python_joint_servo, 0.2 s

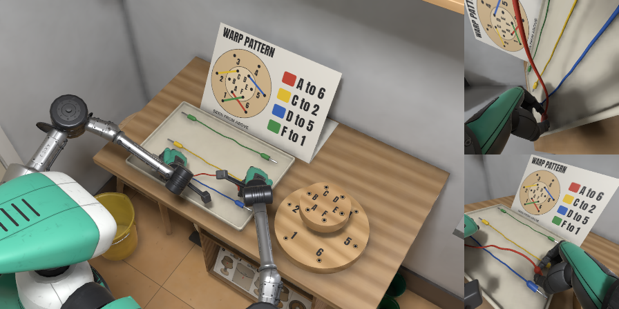R joints 100 41 -88 92 -94 48 -145, 608 -31 68, -15 34 -93, 91 41 0, 2, tips 15 35 124, 16 60 125, 7 45 63, -10 43 56, -22 42 51. L joints 119 28 -118 105 65 -108 87, 505 201 29, -28 58 -76, -90 -44 0, 3, tips 15 -33 124, 16 -58 126, 7 -45 63, -10 -43 56, -22 -42 51. Torso joints 153. Base. Camera 60 -647 1356, 38 45 -80, 72 -69 -5
right.servo_j([1.748, 0.716, -1.529, 1.612, -1.637, 0.830, -2.529])
right.gripper.move(0.002)
right.move_thumb(0.015, 0.035, 0.124)
right.move_index(0.016, 0.060, 0.125)
right.move_middle(0.007, 0.045, 0.063)
right.move_ring(-0.010, 0.043, 0.056)
right.move_little(-0.022, 0.042, 0.051)
left.servo_j([2.069, 0.483, -2.057, 1.841, 1.131, -1.893, 1.520])
left.gripper.move(0.003)
left.move_thumb(0.015, -0.033, 0.124)
left.move_index(0.016, -0.058, 0.126)
left.move_middle(0.007, -0.045, 0.063)
left.move_ring(-0.010, -0.043, 0.056)
left.move_little(-0.022, -0.042, 0.051)
torso.move(0.153)
base.move(0.000, 0.000, 0.000)

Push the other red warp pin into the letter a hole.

right.servo_j([1.749, 0.717, -1.528, 1.613, -1.637, 0.830, -2.528])
right.gripper.move(0.000)
right.move_thumb(0.016, 0.047, 0.120)
right.move_index(0.018, 0.047, 0.121)
right.move_little(-0.021, 0.042, 0.050)
left.servo_j([2.124, 0.468, -2.079, 1.841, 1.178, -1.880, 1.514])
left.gripper.move(0.000)
left.move_thumb(0.016, -0.043, 0.121)
left.move_index(0.017, -0.049, 0.123)
